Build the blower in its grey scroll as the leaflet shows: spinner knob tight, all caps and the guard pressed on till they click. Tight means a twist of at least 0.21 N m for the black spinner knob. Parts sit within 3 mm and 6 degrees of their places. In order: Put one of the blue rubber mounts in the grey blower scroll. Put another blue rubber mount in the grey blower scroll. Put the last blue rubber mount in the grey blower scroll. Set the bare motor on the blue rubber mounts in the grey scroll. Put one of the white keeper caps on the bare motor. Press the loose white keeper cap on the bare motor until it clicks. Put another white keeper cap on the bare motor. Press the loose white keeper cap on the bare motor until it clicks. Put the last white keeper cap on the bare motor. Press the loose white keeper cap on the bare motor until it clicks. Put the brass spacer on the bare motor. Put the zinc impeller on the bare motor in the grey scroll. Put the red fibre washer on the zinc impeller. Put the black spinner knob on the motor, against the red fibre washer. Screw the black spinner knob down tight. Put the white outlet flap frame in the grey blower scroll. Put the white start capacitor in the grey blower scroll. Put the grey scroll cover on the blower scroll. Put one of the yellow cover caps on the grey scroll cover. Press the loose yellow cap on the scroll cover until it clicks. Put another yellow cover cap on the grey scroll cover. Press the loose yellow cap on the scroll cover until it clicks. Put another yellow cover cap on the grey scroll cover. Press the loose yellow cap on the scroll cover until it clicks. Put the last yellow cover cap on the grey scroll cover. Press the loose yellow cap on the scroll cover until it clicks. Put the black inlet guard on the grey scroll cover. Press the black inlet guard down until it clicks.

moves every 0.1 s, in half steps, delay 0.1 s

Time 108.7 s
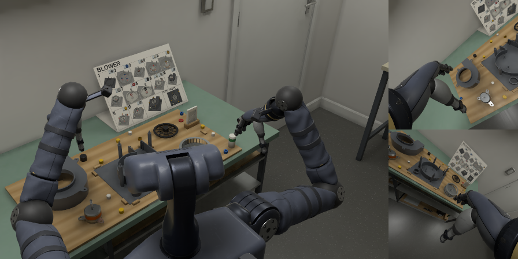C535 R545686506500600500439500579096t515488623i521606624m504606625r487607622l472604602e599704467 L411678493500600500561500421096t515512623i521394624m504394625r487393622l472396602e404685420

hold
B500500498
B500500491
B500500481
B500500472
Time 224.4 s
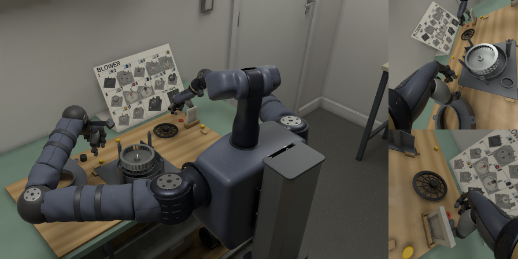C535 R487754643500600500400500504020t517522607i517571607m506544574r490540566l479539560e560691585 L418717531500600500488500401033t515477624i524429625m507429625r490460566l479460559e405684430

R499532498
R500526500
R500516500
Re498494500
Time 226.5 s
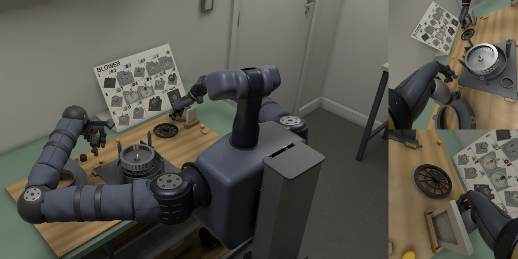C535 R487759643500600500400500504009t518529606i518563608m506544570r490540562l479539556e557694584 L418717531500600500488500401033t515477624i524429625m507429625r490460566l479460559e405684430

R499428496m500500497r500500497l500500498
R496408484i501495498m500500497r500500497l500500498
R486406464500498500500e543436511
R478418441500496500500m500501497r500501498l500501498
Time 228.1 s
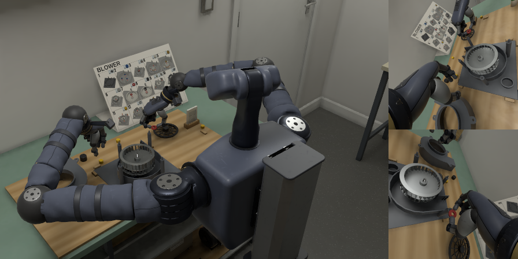C535 R460730577501600500401501486010t518530607i518563608m506545564r490542557l478541552e560663584 L418717531500600500488500401033t515477624i524429625m507429625r490460566l479460559e405684430

R459492399500492500500e449472481
R459494401500492500500e446474478
R465508411500492500500e444482478
R471524425500492500500
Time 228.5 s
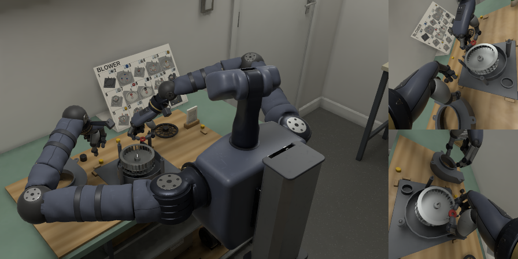C535 R452729559501600501402501481010t518530607i518563608m506545564r490542557l478541552e552659581 L418717531500600500488500401033t515477624i524429625m507429625r490460566l479460559e405684430

R484534455
R496538484
R500526500
hold
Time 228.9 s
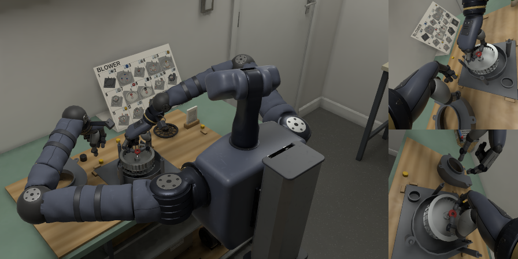C535 R449736550501600501402501478010t518530607i518563608m506545564r490542557l478541552e544659578 L418717531500600500488500401033t515477624i524429625m507429625r490460566l479460559e405684430

hold
hold
R500502500
R500506502
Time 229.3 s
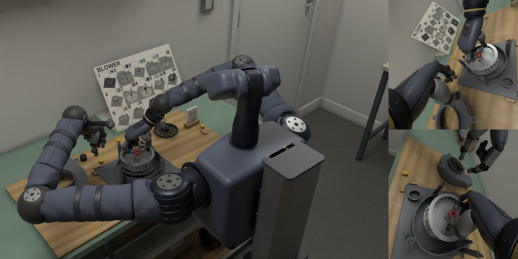C535 R449736551501600500402501478010t518530607i518563608m506545564r490542557l478541552e544660578 L418717531500600500488500401033t515477624i524429625m507429625r490460566l479460559e405684430

R498510501
R498512501
R500514500t499502499i501495497
R500512500
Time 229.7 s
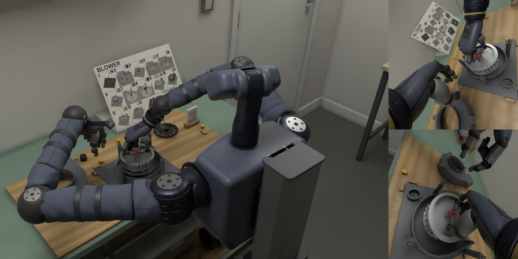C535 R448739551501600501402501478010t518530607i518563608m506545564r490542557l478541552e543662578 L418717531500600500488500401033t515477624i524429625m507429625r490460566l479460559e405684430

R500512502
R500512500
R500510500
R500506500
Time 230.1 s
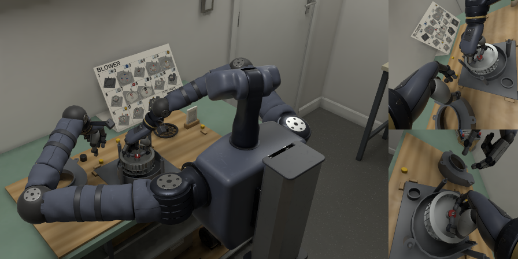C535 R448741551501600500402501478010t517529607i518563607m506545564r490542557l478541552e542663578 L418717531500600500488500401033t515477624i524429625m507429625r490460566l479460559e405684430

hold
R500500500
hold
hold
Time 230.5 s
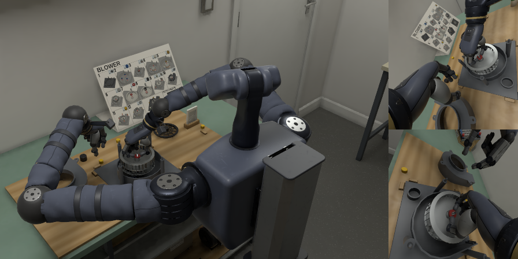C535 R448741551501600500402501478010t517529607i518563607m506545564r490542557l478541552e542663578 L418717531500600500488500401033t515477624i524429625m507429625r490460566l479460559e405684430

hold
hold
hold
R500500500t500501499i501497499 L500480502t500504500i500497500m500496500
R500498500t500501500i500499500 L496462507500498500500
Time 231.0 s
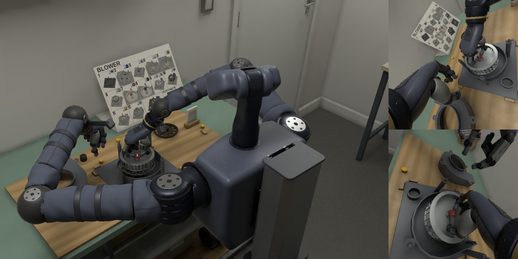C535 R448741551501600500402501478010t517529607i518563607m506545564r490542557l478541552e542663578 L418717531500600500488500401033t515477624i524429625m507429625r490460566l479460559e405684430

Rt500498500i500501500 L487464517500490500500
R502492500t500497501i500503500 L479482528500482500500
R502474500t499495500i499505500m500500501 L469510540500474500500
R505454503t500495500i499506500m500499505r500500503l500499502 L465534549500468500500
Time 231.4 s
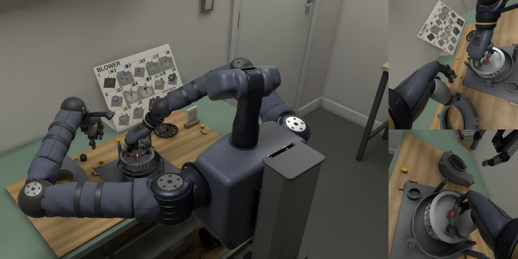C535 R449740551501600501402501478012t517528607i518564608m506545564r490542557l478541552e543663578 L416711535500600500495500400040t515481624i524426625m507425625r490460566l479460559e404682434

R520436517500506500500t500497499m500499507r500500504l501497503 L462546554500466500500
R539428534500514500500m500499507r500500504l501498504e556456508 L459548556500466500500
R558438549500520500500m500500505r500498506l500500502e572458510 L459548558501466502500
R571458561498522500500r500498504l500500502e584468511 L459548558501466502500
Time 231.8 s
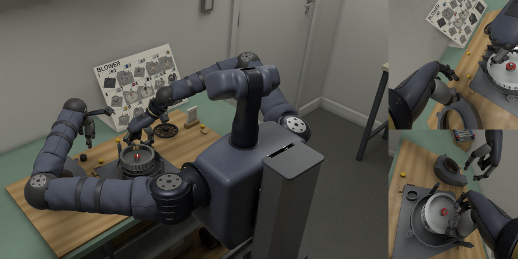C535 R453728555500600501401501483018t517523606i517570608m506543571r490542561l479539555e550656579 L407719546501600499519499402040t515481624i524426625m507425625r490460566l479460559e405684444

R576470566498524500500r500499503l500500502 L459548558500466502500
R576474566500524500500m500500501l501499502 L459548556500464502500e515508557
R578472567500524500500r500500501 L462550552502464500500
R578470567500524500500l500500502 L465550549501466502500
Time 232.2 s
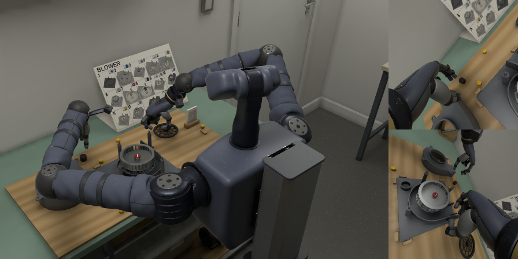C535 R471719570500600500400500503018t517523606i517570608m506544574r490541565l479539558e574650582 L397731560501600499547499412040t515481624i524426625m507425625r490460566l479460559e409688459

R578470567500524500500e586496493 L472560538500474502500
R578472569500524498500e579498489 L481566526501484502500
R574480566500524498500e575506488 L488558514502492500500
R566494558500524500500l501500500e562514491 L495544505
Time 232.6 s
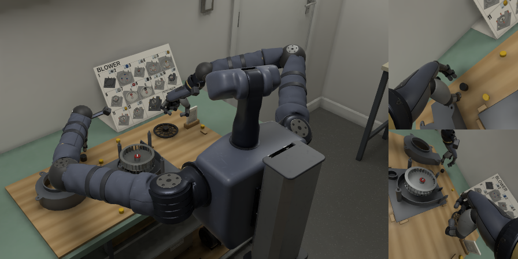C535 R486714583499600500402499519018t517523606i517570608m506543574r490540566l478539560e589650580 L392742567500600499560499420040t515481624i524426625m507425625r490460566l479460559e412692467

R542514539500514500500e536514497 L498524501
R518528519
R505522505500500498500
R500510500
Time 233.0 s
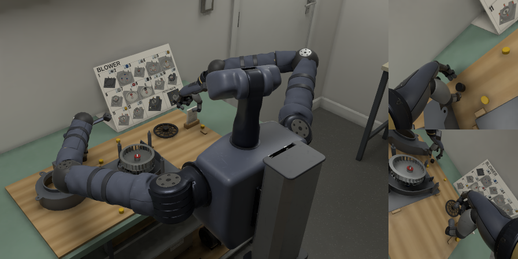C535 R496716592499600500404499529018t517523606i517570608m506543574r490540566l479539560e598654579 L391748568500600500561500421040t515481624i524426625m507425625r490460566l479460559e413694468

hold
hold
L502514499
L502530499
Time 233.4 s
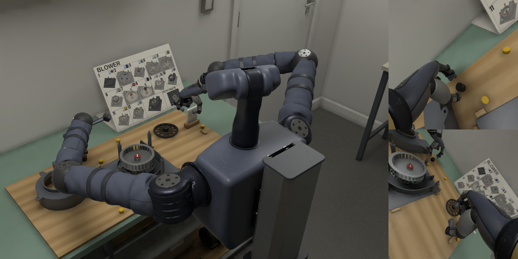C535 R496717592500600500404500529018t517523606i517570608m506543574r490540566l479539560e598654579 L391748568500600500561500421040t515481624i524426625m507425625r490460566l479460559e413694468

L502538499
L500532500500498502500
L500518502
L502506500500500500500
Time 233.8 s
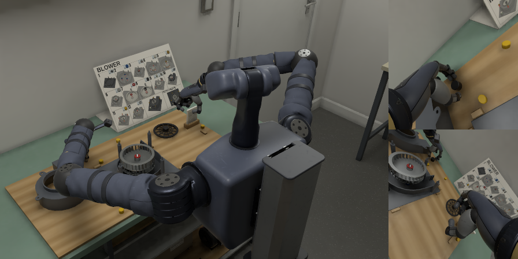C535 R496717592500600500404500529018t517523606i517570608m506543574r490540566l479539560e598654579 L391755568500600500561500421040t515481624i524426625m507425625r490460566l479460559e414698468

hold
hold
Lt500496500i500504500m500504500
Lt500489500i500511500m500511500
Lt501496500i500502500m500502500r500500499
